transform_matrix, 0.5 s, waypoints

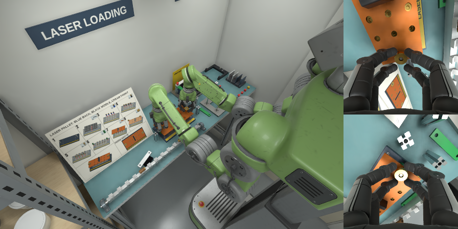R 529 -15 54, 0 1 -100, -75 -67 -1, 12, tips 18 -14 146, 18 14 146, -18 14 147, -18 -14 147. L 520 191 62, 0 0 -100, -97 24 0, 12, tips 18 14 146, 18 -14 147, -18 -14 147, -18 14 146. Base. Camera 46 508 874, 48 -40 -78, -64 -77 0
right matrix: 0.667 -0.745 0.003 0.529 -0.745 -0.667 0.005 -0.015 -0.002 -0.006 -1.000 0.054; gripper: 0.012; thumb: 0.018 -0.014 0.146; index: 0.018 0.014 0.146; middle: -0.018 0.014 0.147; ring: -0.018 -0.014 0.147
left matrix: -0.245 -0.970 -0.004 0.520 -0.970 0.245 -0.001 0.191 0.002 0.004 -1.000 0.062; gripper: 0.012; thumb: 0.018 0.014 0.146; index: 0.018 -0.014 0.147; middle: -0.018 -0.014 0.147; ring: -0.018 0.014 0.146
base: 0.000 0.000 0.000

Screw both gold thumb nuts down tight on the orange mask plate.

right matrix: 0.952 0.306 0.005 0.529 0.306 -0.952 0.005 -0.014 0.007 -0.003 -1.000 0.054; middle: -0.018 0.014 0.146
left matrix: 0.651 -0.759 -0.006 0.520 -0.759 -0.651 -0.005 0.191 0.000 0.008 -1.000 0.056; index: 0.018 -0.015 0.146; ring: -0.018 0.014 0.147
